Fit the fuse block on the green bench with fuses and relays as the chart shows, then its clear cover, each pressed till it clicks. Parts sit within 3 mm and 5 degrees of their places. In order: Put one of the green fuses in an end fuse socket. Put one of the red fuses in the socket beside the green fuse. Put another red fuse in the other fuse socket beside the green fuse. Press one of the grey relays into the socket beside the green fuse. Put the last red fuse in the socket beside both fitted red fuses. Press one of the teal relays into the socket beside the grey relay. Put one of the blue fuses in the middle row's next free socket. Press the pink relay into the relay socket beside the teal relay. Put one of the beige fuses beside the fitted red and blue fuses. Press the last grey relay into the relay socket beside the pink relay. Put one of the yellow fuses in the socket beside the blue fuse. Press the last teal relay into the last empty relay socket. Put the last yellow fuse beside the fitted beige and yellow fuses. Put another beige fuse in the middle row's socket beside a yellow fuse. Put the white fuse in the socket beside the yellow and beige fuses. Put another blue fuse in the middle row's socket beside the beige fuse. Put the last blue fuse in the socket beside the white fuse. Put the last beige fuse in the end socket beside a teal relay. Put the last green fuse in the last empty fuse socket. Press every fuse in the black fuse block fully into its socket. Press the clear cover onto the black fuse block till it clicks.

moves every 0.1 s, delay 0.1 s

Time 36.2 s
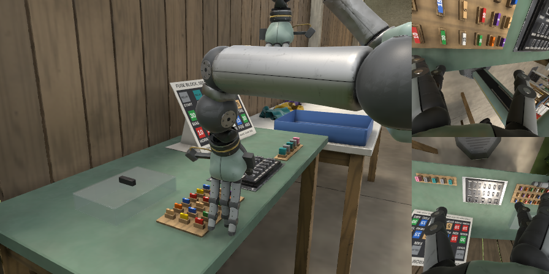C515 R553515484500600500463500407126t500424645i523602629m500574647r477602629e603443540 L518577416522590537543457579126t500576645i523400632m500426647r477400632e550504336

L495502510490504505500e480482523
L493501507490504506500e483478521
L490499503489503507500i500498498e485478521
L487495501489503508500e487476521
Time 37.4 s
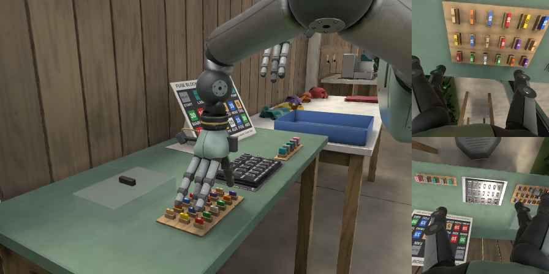C515 R553515484500600500463500407126t500424645i523602629m500574647r477602629e603443539 L504574412498600495553505584126t500576645i523397629m500426647r477400632e540478356

L496494494496499503500e500491506
L498495496497500503500e500494504
L499497498e499497504
hold
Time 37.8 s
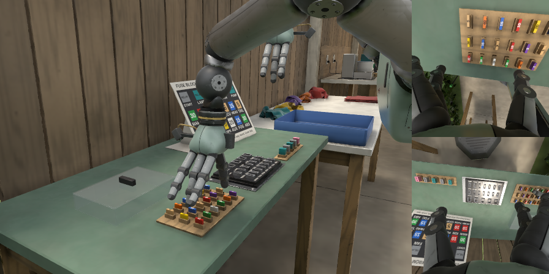C515 R553515484500600500463500407126t500424645i523602629m500574647r477602629e603443539 L501572410494599490553512584126t500576645i523397629m500426647r477400632e540475358

L501499501
hold
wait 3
L502498500
L503498501
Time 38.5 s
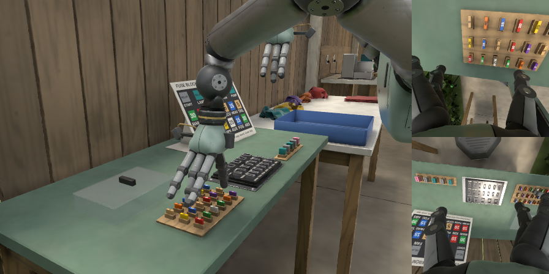C515 R553515484500600500463500407126t500424645i523602629m500574647r477602629e603443539 L501572410494599490553512584126t500576645i523397629m500426647r477400632e540475358

hold
hold
L501499500
hold
R503502504t500503500m500497500 L501499500500499500500t500497500m500504500r500497497
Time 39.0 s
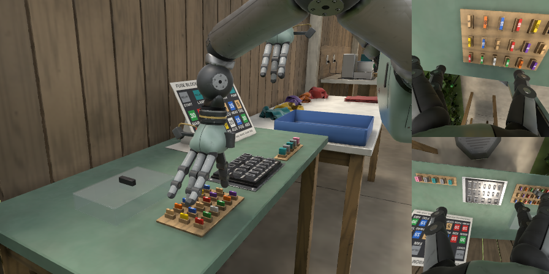C515 R553515484500600500463500407126t500424645i523602629m500574647r477602629e603443539 L501572410494599490553512584126t500576645i523397629m500426647r477400632e540475358

R506509511499501500500t500507500m500493500e507500510 L501501500t500493500m500507500
R509517520499502501500t500510500m500490500e515498519 L501502501500499500500t500490500m500510500
R513524527498503501500t500511500m500490500e521498525 L501501501t500489500m500510500r500497497
R516530532498503501500t500510500m500490500e522504531 L501501501t500490500m500511500
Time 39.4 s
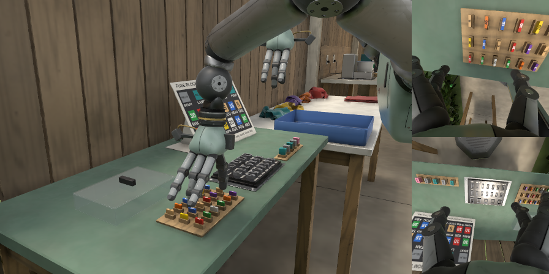C515 R556523491500600499460498408112t500434645i523602629m500564647r477602629e609442547 L501573410494599490552512585112t500566645i523397629m500436647r477401632e540475358

R516533535498504501500t500508500m500489500e517514536 L502501501t500492500m500511500
R516535535497504501500t500506499m500489499e513521538 L501502500t500494500m500511500
R516536535497504501500t500506499m500489499 L500502500t500494500m500511500
R516537536498504502500t500506500m500489500 L501502500t500494499m500511500
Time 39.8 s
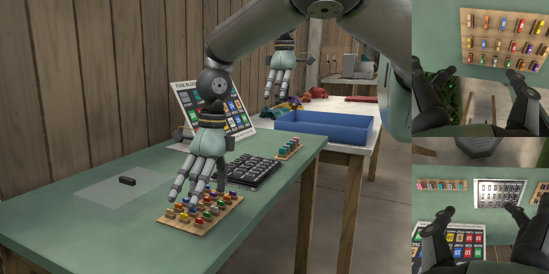C515 R563538507498600495455494411091t500442645i523602629m500551646r477602629e617451564 L501574410494599490552512585091t500558646i523397629m500449647r477401632e540476358

R517538536498504502500t500507500m500489500 L501502500t500493499m500511500
R518538535498503501500t500508500m500489501 L501501500t500492499m500511500
R517538534498503501500t500509500m500488500 L501501500t500491500m500512500
R515536530498503501500t500509500m500488500 L501502500t500491500m500512500
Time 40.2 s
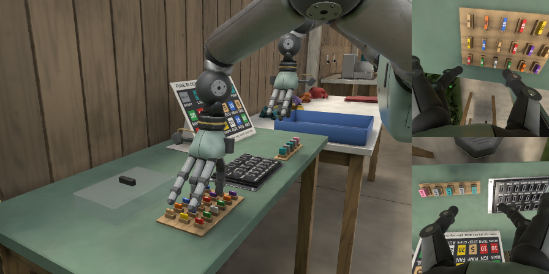C515 R570556522495599491450490414071t500450645i523602629m500538647r477602629e625464578 L501575410494599490552512585071t500550645i523397629m500462647r477401632e539476358

R514531525499503501500t500509500m500488500 L501503500t500491500m500512500
R511525518500502501500t500509500m500488500 L501502499t500491500m500512500
R507520511500501501500t500509500m500488500 L501502499t500491500m500512500
R503513506t500509500m500495500 L500502499t500490500m500512500
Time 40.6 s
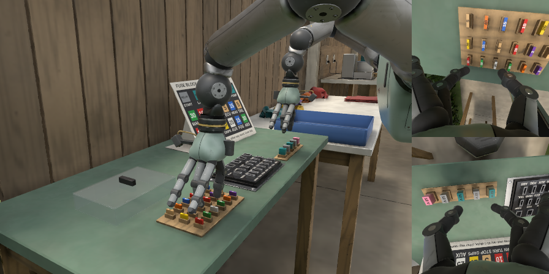C515 R574568531494599490448488415048t500459645i523602629m500525647r477602629e631474585 L501576410494599490552512585048t500541645i523397629m500476647r477401632e539477358

R501505503500501500500t500510500m500495500 L500502499t500489500m500511500
Rt500512500m500496500 L500502500t500488500m500506500
Rt500512500 L501502500t500488500m500505500
Rt500513500m500498500 L501501499t500487500
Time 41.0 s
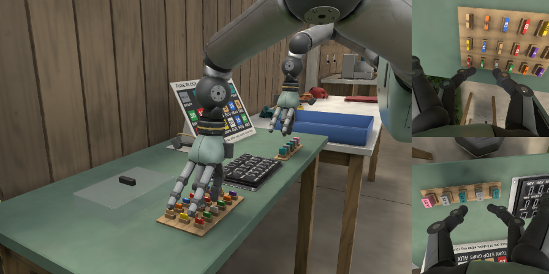C515 R575569531494599490447488416032t500470645i523602629m500519647r477602629e631475586 L501578410494599490552512585026t500529645i523397629m500485647r477401632e539478358

R501499499t500504499m500494498 L501501499t500487500
Rt500510497i500497503m500484494r500497503 L500504500t500497499m500504498
Rt500503499i500501500m500501500r500501500 L500507500t500492497i500504503m500514494r500498499
Rt500504499i500500501m500499500r500500501 L500509500t500498500i500500501m500499500r500496497
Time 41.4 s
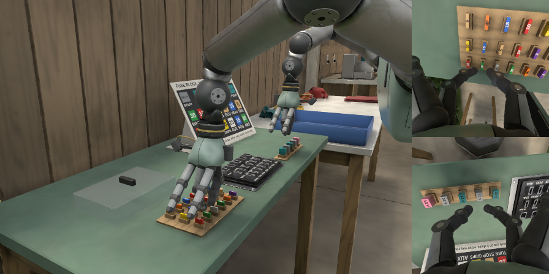C515 R575569531494599490447488416013t500479644i523602630m500510644r477602630e631475586 L500580409494599490552512585012t500520645i523398629m500490645r477401632e538479358

Rt500501501i500501499m500509503r500501499 L500510500t500496500m500497501
L501508500i500498498
Rt500500501 L501507500t500498499i500499500m500503499
L501504500t500492497i500504503m500514494r500502501
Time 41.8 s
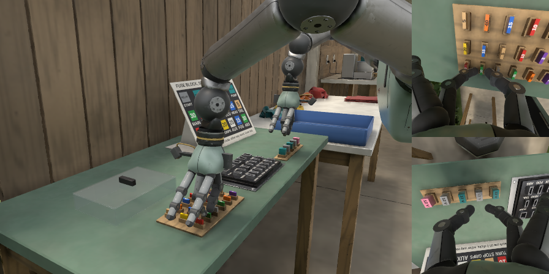C515 R574569531494599490447488416020t500480645i523602629m500518646r477602629e631475586 L500584409494599490552512585010t500516644i523398629m500489646r477399631e537481359

L501501500t500498501i500499500m500498501r500498498
Lt500497499i500501501m500502499r500499499
Lt500501502i500497498m500492503r500496496
Lt500501501i500499499
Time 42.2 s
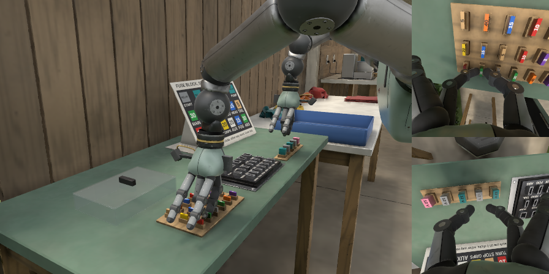C515 R574569531494599490447488416021t500480645i523602629m500518646r477602629e631475586 L500584409494599490552512585004t500513644i523398630m500492645r477401632e537481359

Lm500495502r500496496
L501499499r500496496
R502499500 Lr500496496
hold
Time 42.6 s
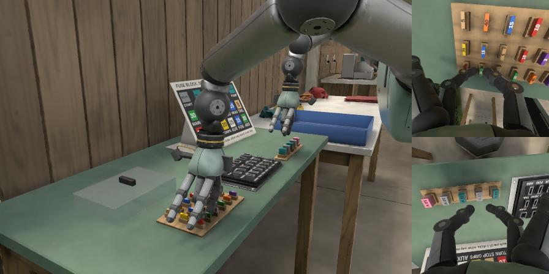C515 R575569531494599490447488416021t500480645i523602629m500518646r477602629e631475586 L500584409494599490552512585010t500515645i523398629m500487647r477402633e537481359

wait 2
Lt500496500m500504500
L501500500t500495500m500506500
Lt500495500
Lt500499500m500506500
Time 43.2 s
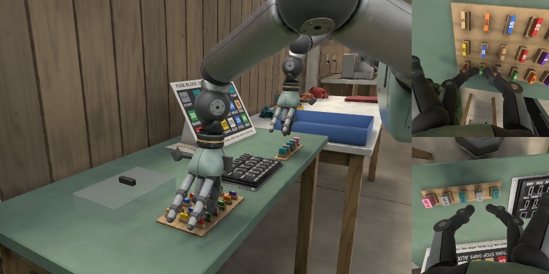C515 R575569531494599490447488416021t500480645i523602629m500518646r477602629e631475586 L500584409494599490552512585004t500512645i523398629m500490647r477402633e537481359

L501497499t500495498m500507497r500496496
L501492499t500494497i500503503m500509496r500497498
L503485503t500491497i500505504m500510495r500498499
L506477510500500501500t500491496i500506505m500511495r500500499
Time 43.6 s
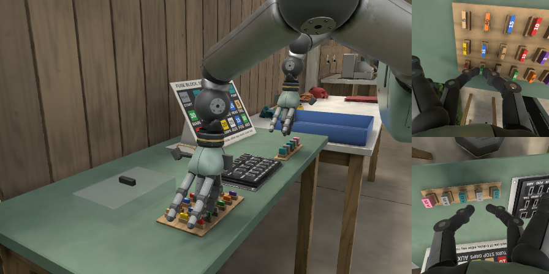C515 R575569531494599490447488416021t500480645i523602629m500518646r477602629e631475586 L500582409494599490552512585001t500511645i523398630m500493647r477401633e538480359

R501499500 L510475522501500502500t500490496m500512494r500502501e500485512
L514478535501500502500t500490496i500505504m500514494r500502501e496484521
L518483545502500502500t500489496i500505504m500515493e492486529
L518489548502500503500t500489495i500505503m500516492r500498498
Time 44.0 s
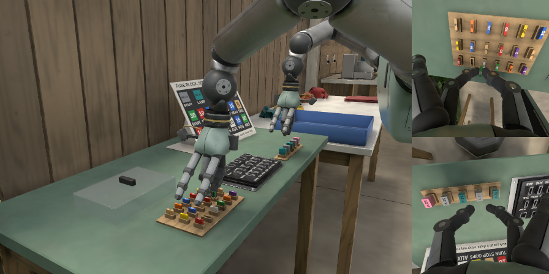C515 R575569531494599490447488416021t500480645i523602629m500518646r477602629e631474586 L505572421491599491552512585000t500510645i523405635m500493647r477406637e537473366

L519493549502500503500t500488495i500503502m500518491r500497498
L520494548502500503500i500503502m500519490r500497498
L521496547502501503500t500487494i500503502m500520490
L521498547502501503500t500486494m500521489r500499499
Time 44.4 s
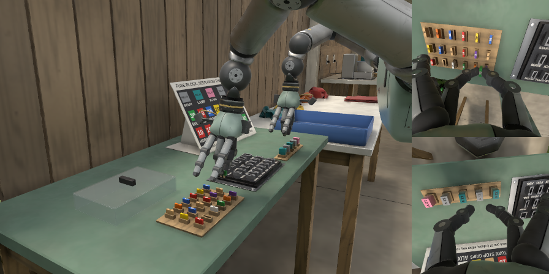C515 R575569531494599490447488416021t500480645i523602629m500518646r477602629e631474586 L513570443486599494551513585000t500510645i523409638m500493647r477406636e533470382

L521501547502500503500t500485493i500503502m500522488e496496544
L520505547503500503500i500503502m500523487r500501501e498498546
L516508541t500484492m500525486r500503502
R501499499 L512511528502500502500
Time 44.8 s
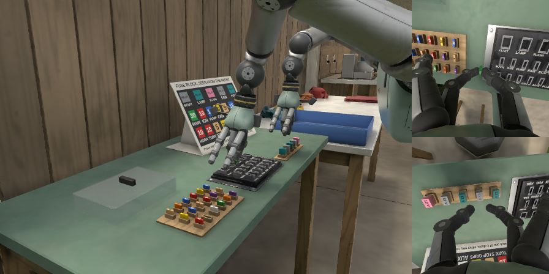C515 R575569532494599490447488416021t500480645i523602629m500518646r477602629e631474586 L522571464482598496551512585000t500509645i523412640m500493647r477406636e532469402

L507512515t500483491i500502501m500527484
L503511506t500482491i500502501m500528484r500503502
L501508500t500481490i500503501m500529482r500504502
Li500503502m500530482
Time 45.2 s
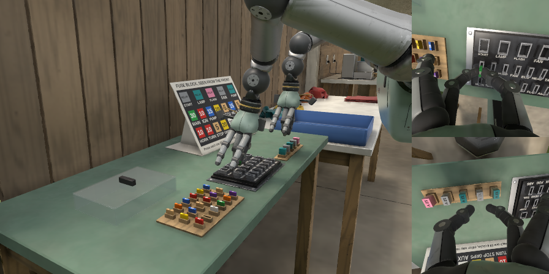C515 R575569532494599490447488416021t500480645i523602629m500518646r477602629e631475586 L524576470481598497551512585000t500509645i523415641m500493647r477409639e531472407

Lt500480489i500503502m500531480r500504502
Lt500479489i500503502m500532480r500505503
Lt500478488m500533479r500506503
Lm500534478r500506503
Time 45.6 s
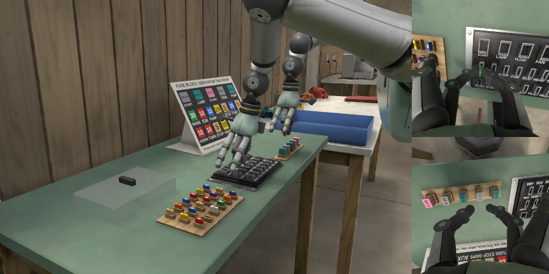C515 R575569531494599490447488416021t500480645i523602629m500518646r477602629e631475586 L524577470481598498551512585000t500509645i523418643m500493647r477415642e531472407

hold
L500500498t500478487i500502500m500534477r500504502
hold
Li500502501
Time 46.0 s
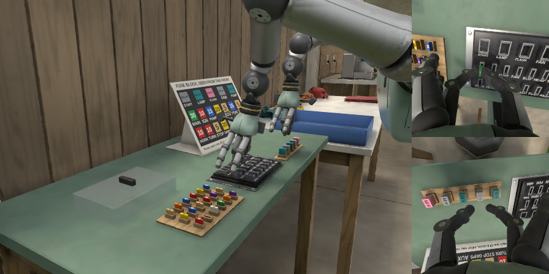C515 R575569531494599490447488416021t500480645i523602629m500518646r477602629e631475586 L524577470481598498551512585000t500509644i523421644m500493647r477421645e531472406

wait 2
L502503499
L503507500
L502506499
L501503499
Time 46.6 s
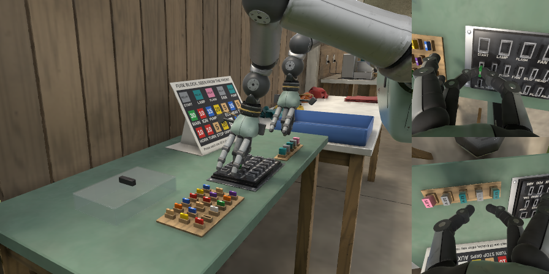C515 R575569531494599490447488416021t500480645i523602629m500518646r477602629e631475586 L525579470481598498551512585000t500509644i523421645m500493647r477422645e530474407

L501501499
L502501498
L503501497
L504501497500500499500
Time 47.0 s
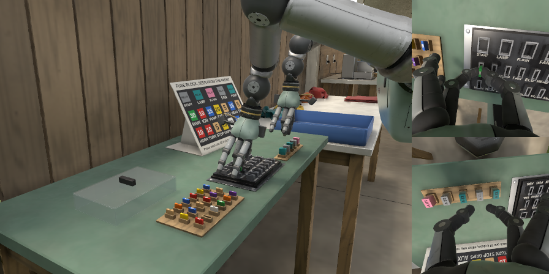C515 R575569531494599490447488416021t500480645i523602629m500518646r477602629e631475586 L525580469480598498551512585000t500509644i523421645m500493647r477422645e530474407

L502500499497500496500
L500500500495500492500
L498502501495500491500
L498503501496500492500
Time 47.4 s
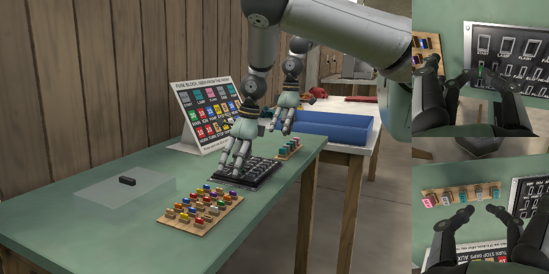C515 R575569532494599490447488416021t500480645i523602629m500518646r477602629e631475586 L525580469488599493552512585000t500509644i523421645m500493647r477422645e530475409

L499505500
L499507500499500499500
L500507499
hold
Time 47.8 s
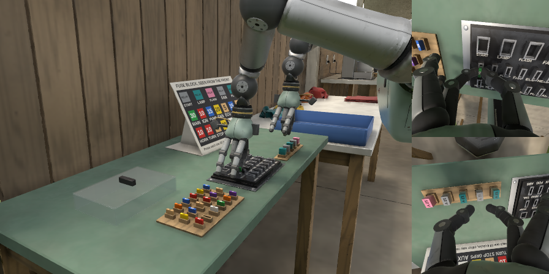C515 R575569531494599490447488416021t500480645i523602629m500518646r477602629e631475586 L524581470493599490552512584000t500508644i523421645m500492646r477422645e530476412

Lt500480489i500501500m500535477r500501500
hold
hold
L502502498501500501500
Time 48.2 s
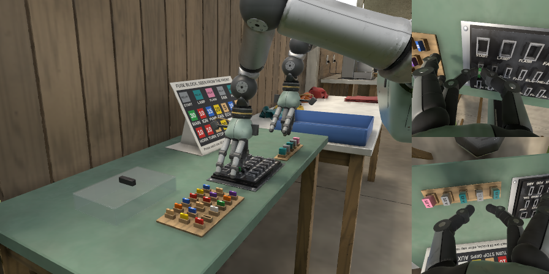C515 R575569532494599490447488416021t500480645i523602629m500518646r477602629e631475586 L524581470493599490552512584000t500508643i523422645m500492646r477423645e530476412

L503498498502500502500
L503496497503500505500
L502495498504500507500
L502494498505500508500
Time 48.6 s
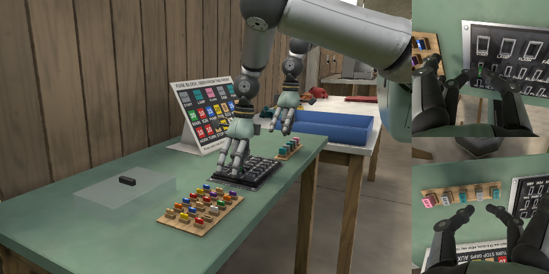C515 R575569532494599490447488416021t500480645i523602629m500518646r477602629e631475586 L524580470489599492552512585000t500508644i523422645m500492646r477423645e530475409

L501494498505500507500
L500496499503500504500
L500498499
hold
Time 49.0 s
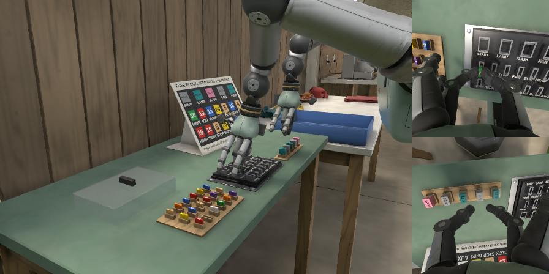C515 R575569531494599490447488416021t500480645i523602629m500518646r477602629e632475586 L524578470481598498551512585000t500508644i523422645m500492646r477423645e530474406

hold
L501499499501500503500m500536476
L501500499502500505500
L502500498503500505500
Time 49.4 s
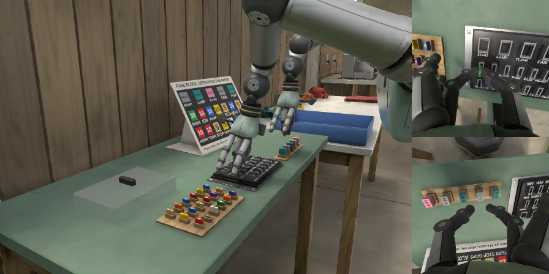C515 R575569532494599490447488416021t500480645i523602629m500518646r477602629e631475586 L524578470478598499550512586000t500508644i523422645m500492646r477423645e530473406

L501500498503500505500
L500500499503500504500
L501500500502501503500
hold
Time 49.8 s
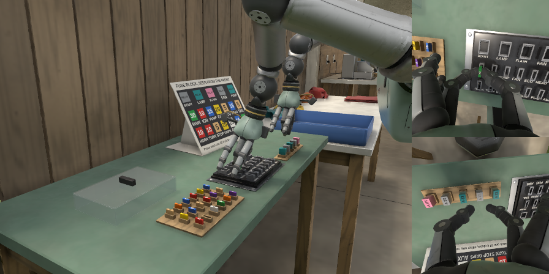C515 R575569531494599490447488416021t500480645i523602629m500518646r477602629e631475586 L524578470472596503550512586000t500508644i523422645m500492646r477423645e530473405

hold
hold
L501502499
L501505499500499500500
L500505499
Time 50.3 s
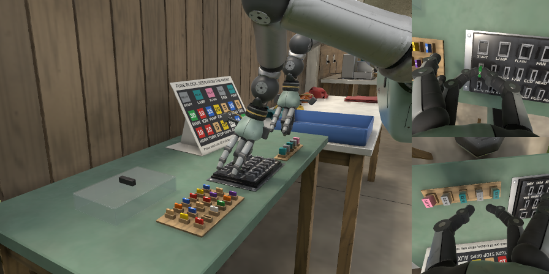C515 R575569531494599490447488416021t500480645i523602629m500518646r477602629e631475586 L524579470471596503550512586000t500508644i523422645m500492646r477423645e530474406

L501502498
L503501497
L504501497500500499500
L502501499498500495500
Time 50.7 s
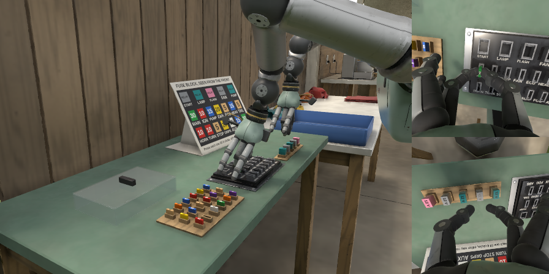C515 R575569531494599490447488416021t500480645i523602629m500518646r477602629e631475586 L525580469471596503549512586000t500508644i523422645m500492646r477423645e530475406

L500501500495500492500
L499502501495500491500
L498503501495500492500e500502509
L499505500
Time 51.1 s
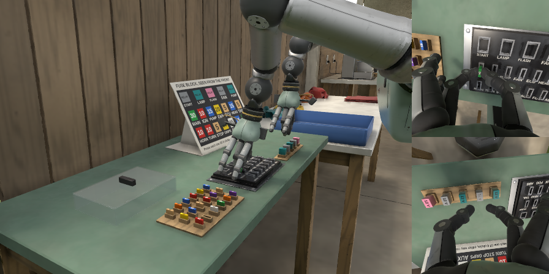C515 R575569531494599490447488416021t500480645i523602629m500518646r477602629e631475586 L525581470480598498550512586000t500508644i523422645m500492646r477423645e530475407

L500507500
L500507499
L500506499t500481490
hold
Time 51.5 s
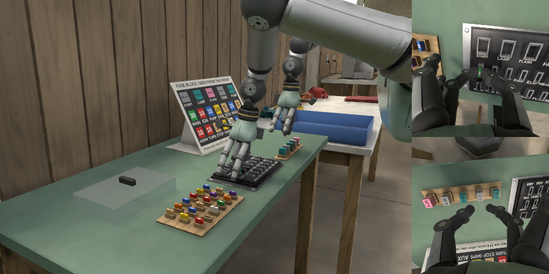C515 R575569531494599490447488416021t500480645i523602629m500518646r477602629e631474586 L524582470484599495551513585000t500508644i523422645m500492646r477423645e530476409

hold
L501504499t500490496m500520490
L501502499t500499500m500501500
L501500499t500501500m500499500
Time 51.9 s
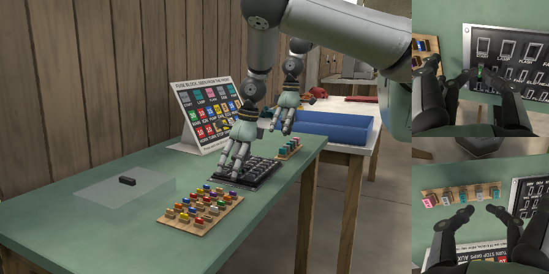C515 R575569531494599490447488416021t500480645i523602629m500518646r477602629e631475586 L524582470484599495551513585000t500509644i523422645m500491647r477423645e530476409

L501497498
L500488498t500501499m500501499
L499480496t500501499m500500499
L493477483500500499500t500503499m500498499
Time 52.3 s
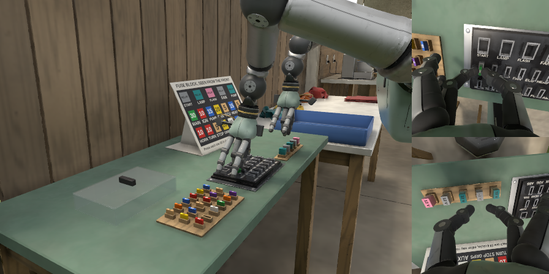C515 R575569532494599490447488416021t500480645i523602629m500518646r477602629e632474586 L524577469484599495551513585001t500510644i523422645m500491646r477423645e531473407

L486480470499500498500t500503500i500489494m500497500r500489494
L480487461498500497500t500503501i500484491r500483491
L478494457498500497500t500502501i500482489
L477498457499500497500t500502501i500485490r500488492e503500466
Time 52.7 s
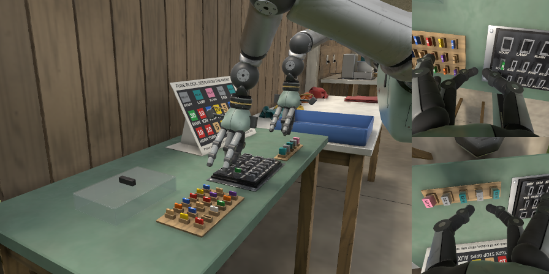C515 R575569531494599490447488416021t500480645i523602629m500518646r477602629e631474586 L516571454488599493551512585007t500513644i523409638m500488646r477409638e531471392

L477501458498500497500i500490493r500490492
L477504458498500498500i500493495r500492493
L479508460498500498500m500499500r500494495
L480514463498500498500
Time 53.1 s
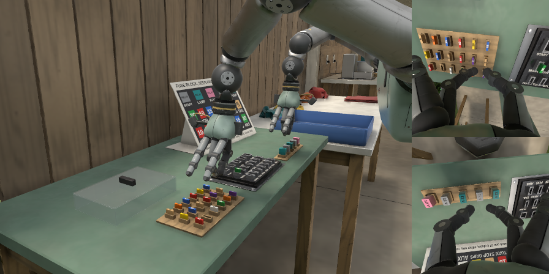C515 R575569531494599490447488416021t500480645i523602629m500518646r477602629e631474586 L506573436492599491552512585008t500514644i523399630m500488646r477399630e533472378

L483518470499500498500i500498498r500498499
L491519483i500498498
L498518494
L501513500
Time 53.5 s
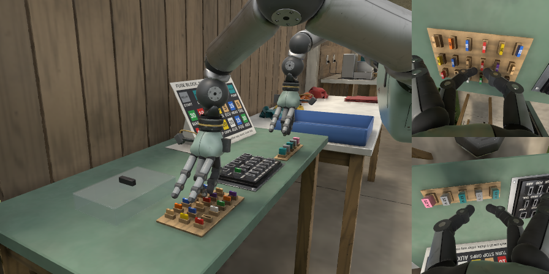C515 R575569531494599490447488416021t500480645i523602629m500518646r477602629e631474586 L501582428494599490552512584009t500514644i523399631m500487646r477397629e532478374

L501509501
hold
hold
L501499500
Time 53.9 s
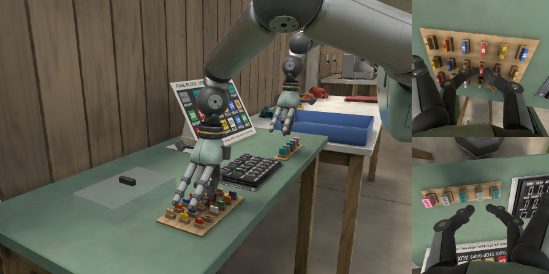C515 R575569531494599490447488416021t500480645i523602629m500518646r477602629e631474586 L501584428494599490552512584009t500514644i523399631m500487646r477397629e531479375

Li500497497
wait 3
L501499500
hold
hold
L501500500t500499500i500498498m500501500
Lt500496500m500504500
hold
Lt500496500m500504500
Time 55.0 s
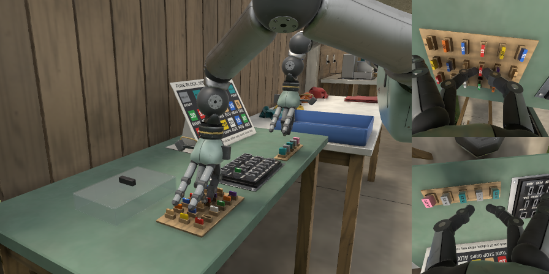C515 R575569531494599490447488416021t500480645i523602629m500518646r477602629e631474586 L501584428494599490552512584004t500512645i523400631m500489646r477397629e531479375

Lt500496500m500504500
Lt500497499m500505498
Lt500489495i500500499m500518491r500503502
Lt500481489i500503503m500530481r500506505
L501499500t500478487i500506505m500532479r500506505
